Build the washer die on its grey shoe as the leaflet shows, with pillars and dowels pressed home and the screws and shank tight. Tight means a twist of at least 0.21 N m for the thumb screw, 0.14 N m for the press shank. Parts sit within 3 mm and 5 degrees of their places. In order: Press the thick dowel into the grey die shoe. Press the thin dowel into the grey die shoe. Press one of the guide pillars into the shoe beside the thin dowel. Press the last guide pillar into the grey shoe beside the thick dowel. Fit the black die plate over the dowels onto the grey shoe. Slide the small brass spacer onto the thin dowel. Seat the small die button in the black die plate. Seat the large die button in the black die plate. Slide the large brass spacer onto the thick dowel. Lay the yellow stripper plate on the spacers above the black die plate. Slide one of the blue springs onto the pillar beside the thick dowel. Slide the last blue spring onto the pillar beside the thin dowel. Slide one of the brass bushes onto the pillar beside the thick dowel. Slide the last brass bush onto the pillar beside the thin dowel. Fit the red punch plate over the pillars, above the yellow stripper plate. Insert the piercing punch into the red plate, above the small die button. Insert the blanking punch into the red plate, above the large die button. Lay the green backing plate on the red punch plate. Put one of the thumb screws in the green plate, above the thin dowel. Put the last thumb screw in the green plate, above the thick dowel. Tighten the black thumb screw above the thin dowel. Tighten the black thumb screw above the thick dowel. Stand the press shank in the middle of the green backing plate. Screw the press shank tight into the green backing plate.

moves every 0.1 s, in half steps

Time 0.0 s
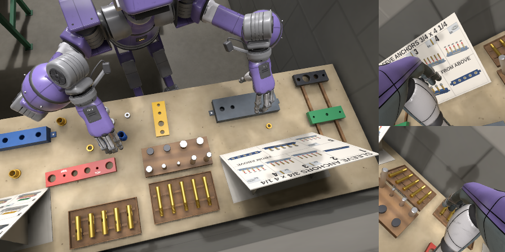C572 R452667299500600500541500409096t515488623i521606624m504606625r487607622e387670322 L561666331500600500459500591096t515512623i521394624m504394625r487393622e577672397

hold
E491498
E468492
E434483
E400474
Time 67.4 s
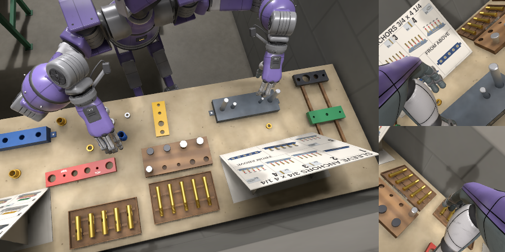C572 R452667299500600500541500409096t515488623i521606624m504606625r487607622e387670322 L578686352499600500497500600059t515490624i524416625m507416625r490460566e585673442

L587500536501482497500t500502500i500498500m500499500
L586502537499482498500t500507500i500494500m500494500
L586502537500484500500t500502500i500499500m500499500
L586504534500488500500t500507500i500494500m500493500
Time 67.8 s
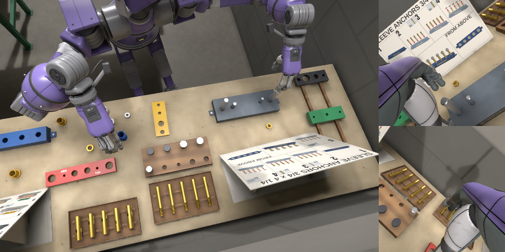C572 R452667300500600500541500409096t515488623i521606624m504606625r487607622e387670322 L598687361499600500484500599069t515496624i524411625m507411625r490460566e584671450

L588506533502490499500t500501500i500498500m500498500
L589510535t500505500i500495500m500495500
L587514536500496500500t500502500i500498500m500498500
L587516536499498498500t500503500i500497500m500497500
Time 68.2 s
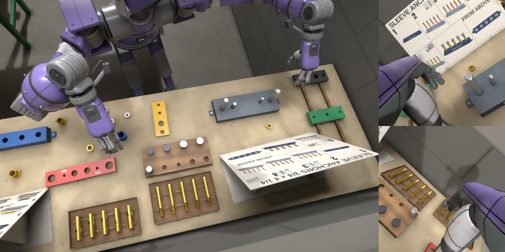C572 R452667299500600500541500409096t515488623i521606624m504606625r487607622e387670322 L617689368499600500480500598079t515500624i524406625m507406625r490460566e584671452

L585516535t500502500
L586516534i500498500m500498500
L590518536t500501500e508502474
L592518535
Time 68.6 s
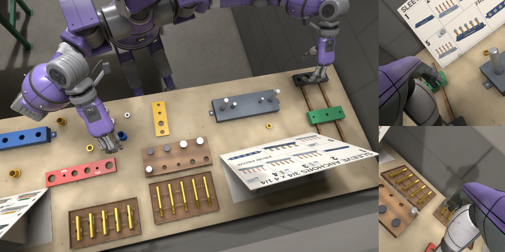C572 R452667299500600500541500409096t515488623i521606624m504606625r487607622e387670322 L632692374500600500480500598083t515502624i524404625m507404625r490460566e584672448

L589518535t500501500
L576526528
L560534522
L544544515
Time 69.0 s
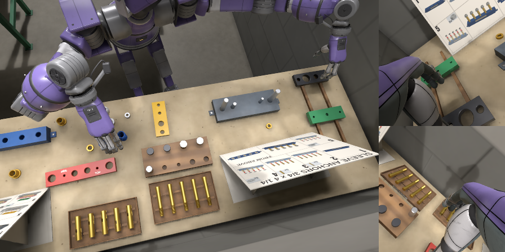C572 R452667299500600500541500409096t515488623i521606624m504606625r487607622e388670322 L649698381499600499480501598084t515503624i524404625m507404625r490460566e586672438

L531554512
L522560510
L516562507
L511558503
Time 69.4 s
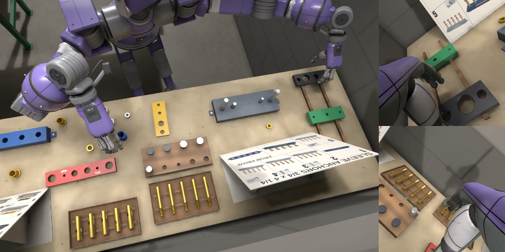C572 R452667300500600500541500409096t515488623i521606624m504606625r487607622e388670322 L654711383500600500480500598084t515503624i524404625m507404625r490460566e586674435

L507548503
L504542502
L503540501
L501536497
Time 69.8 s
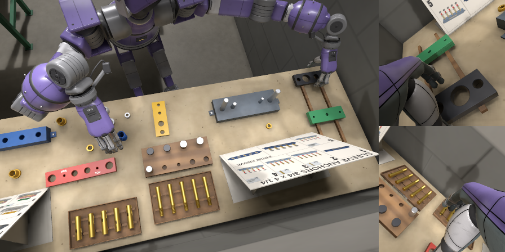C572 R452667300500600500541500409096t515488623i521606624m504606625r487607622e388670322 L655720383500600500480500598084t515503624i524404625m507404625r490460566e585678435

L499528498
L500516500
hold
hold
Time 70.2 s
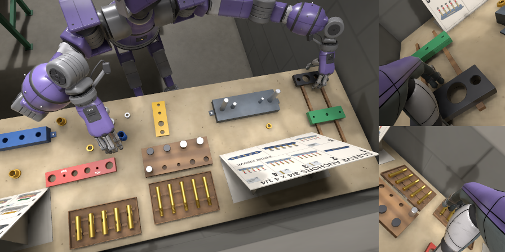C572 R452667300500600500541500409096t515488623i521606624m504606625r487607622e388670322 L655722383500600500480500598084t515503624i524404625m507404625r490460566e585679435

L496500498t500496500i500502500m500503500
L493500497t500493500i500505500m500505500
L494500499m500505500
Lt500495500i500505500m500505500
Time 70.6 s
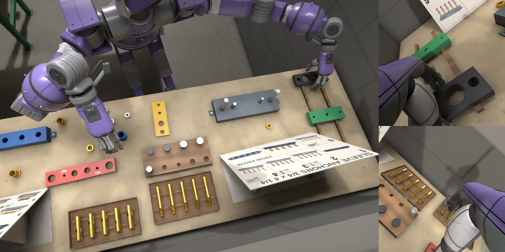C572 R452667300500600500541500409096t515488623i521606624m504606625r487607622e388670322 L654722382500600500480500598074t515497624i524409625m507409625r490460566e585680437

Li500501500m500501500
Lt500493500i500503500m500503500r500500499
Lt500497500m500503500r500500501
Lt500495500i500505500m500505500r500500501
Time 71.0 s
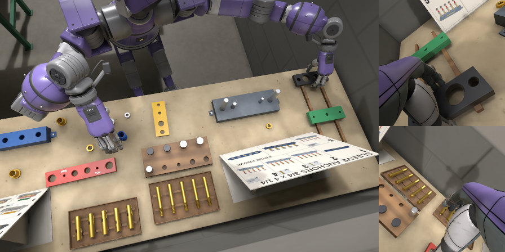C572 R452667299500600500541500409096t515488623i521606624m504606625r487607622e388670322 L654722383500600500480500598064t515491624i524412625m507412625r490460565e585680437

Lt500495500i500505500m500505500
Lt500495500i500505500m500505500
Lt500496500i500505500m500505500
Lt500496500i500505500m500505500
Lt500499500i500501500m500501500
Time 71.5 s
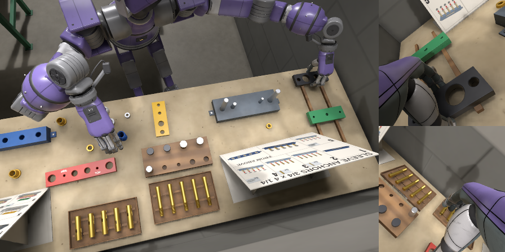C572 R452667299500600500541500409096t515488623i521606624m504606625r487607622e388670322 L654722382500600500480500598054t515487624i524419626m507419626r490460566e585680437

Lt501486499i499506500m500506499r500500498
Lt502473495i499512499m499512497r500500497
Lt503464490i498518497m499517495r500500497
Lt503466491m499517495r500500497
L500498500t503465490i498520496m500520495r500500497
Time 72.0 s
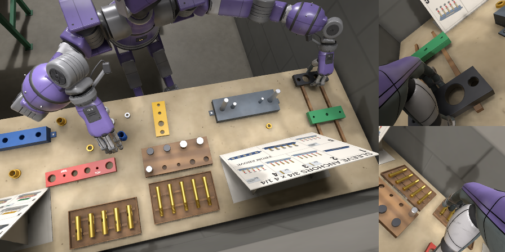C572 R452667300500600500541500409096t515488623i521606624m504606625r487607622e388670322 L653722383500600500480500598050t515484624i523419625m506419625r490460563e585680437

L500490500m500519495r500500497
L500480500r500500497
L500470500
L500464500t503464489i499519497r500499497
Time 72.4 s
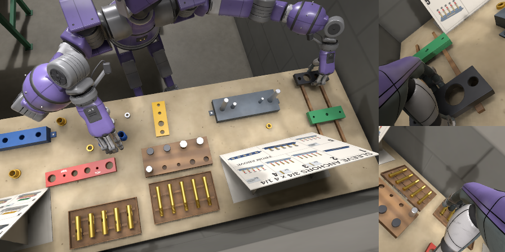C572 R452667299500600500541500409096t515488623i521606624m504606625r487607622e388670322 L654720383500600500480500598050t515485625i523420625m507420625r490460559e585679437

L500460500
L499466498
L497478499r500499499
hold
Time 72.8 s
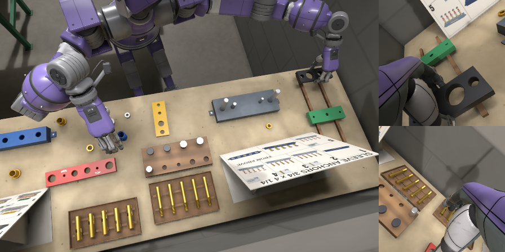C572 R452667299500600500541500409096t515488623i521606624m504606625r487607622e388670322 L654715383500600500480500598050t515484624i524420625m507420625r490459557e585677436

hold
Lr500499499
L498490501
L498480501
L497466499
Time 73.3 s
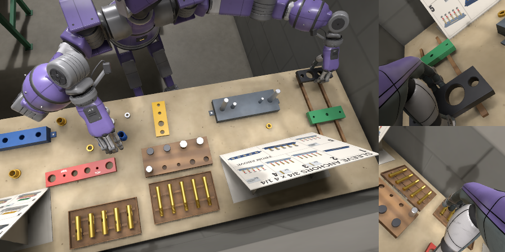C572 R452667299500600500541500409096t515488623i521606624m504606625r487607622e388670322 L654714383500600500480500598050t515484624i524420625m507420625r490457556e585677436

L495446496
L492428495
L488416496
L484412493e500462493
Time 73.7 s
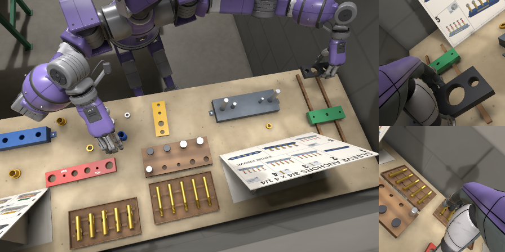C572 R452667299500600500541500409096t515488623i521606624m504606625r487607622e388670322 L653702382500600500480500598050t515484624i524420625m507420625r490457556e586672434

L471422487
L459436483
L440458476
L427472469
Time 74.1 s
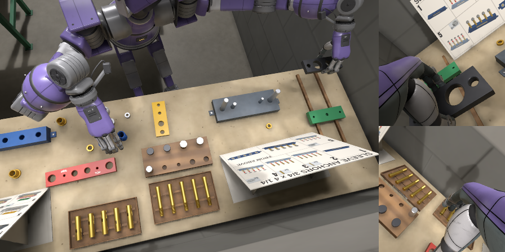C572 R452667299500600500541500409096t515488623i521606624m504606625r487607622e387670322 L645689378501600500479500598050t515484624i524420625m507420625r490457556e586670438

L417488464500500500500
L412494460
L412496460
L413496462
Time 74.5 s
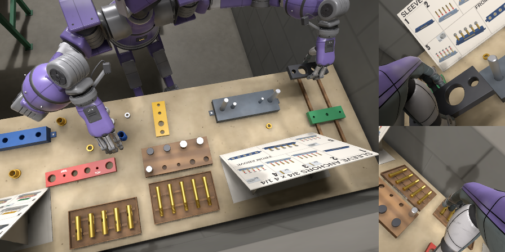C572 R452667299500600500541500409096t515488623i521606624m504606625r487607622e388670322 L630689372501600501479500598050t515484624i524420625m507420625r490457556e584671448

L416496462
L415494461
L415494461499500498500
L414494459
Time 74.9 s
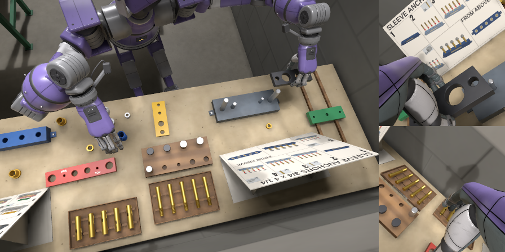C572 R452667299500600500541500409096t515488623i521606624m504606625r487607622e388670322 L610689363502600500479500598050t515484624i524420625m507420625r490457556e584671450

L413494457
L414492459e505502474
L411492458e506502468
L415492461500500500500
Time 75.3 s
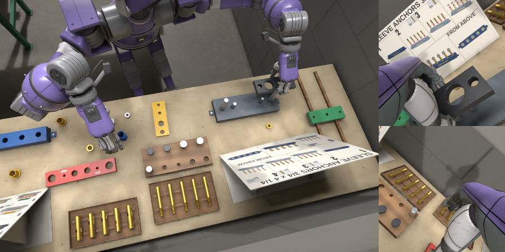C572 R452667299500600500541500409096t515488623i521606624m504606625r487607622e387670322 L592689354502600500479500598050t515484624i524420625m507420625r490457556e585672445

L420496465
L432498469
L451508478
L471516487
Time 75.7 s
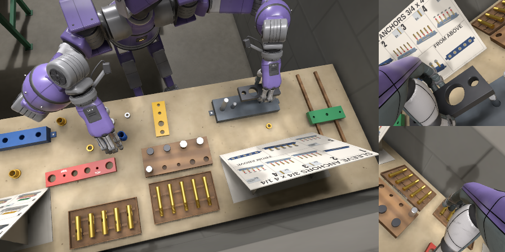C572 R452667299500600500541500409096t515488623i521606624m504606625r487607622e388670322 L578690347502600500479500598050t515484624i524420625m507420625r490457556e586674437

L485524495
L492530498
L497534499
L499536503
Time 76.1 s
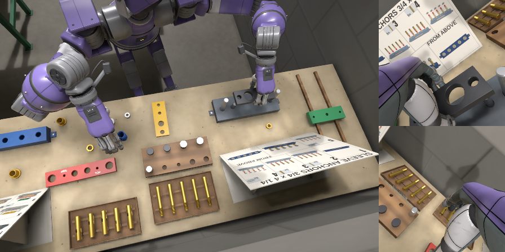C572 R452667299500600500541500409096t515488623i521606624m504606625r487607622e388670322 L576697346502600500479500598050t515484624i524420625m507420625r490457556e585676438

L501536502
L501534502
L499530503
L499524503
